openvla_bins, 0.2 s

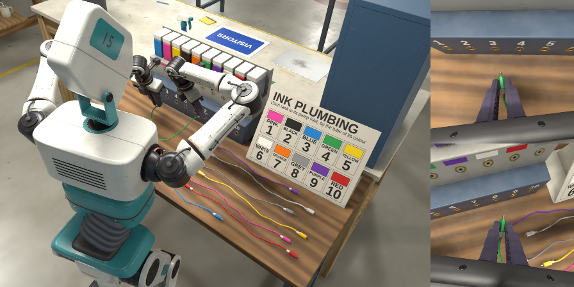R -56 -118 1477, 30 56 77, 48 61 -63, 13. L -255 -180 1633, 15 46 88, 88 34 -33, 13. Base. Camera 1071, 3 -73 -69

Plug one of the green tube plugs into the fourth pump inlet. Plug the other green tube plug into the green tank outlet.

139 131 121 129 114 115 0 152 130 135 129 143 143 0 128 128 128
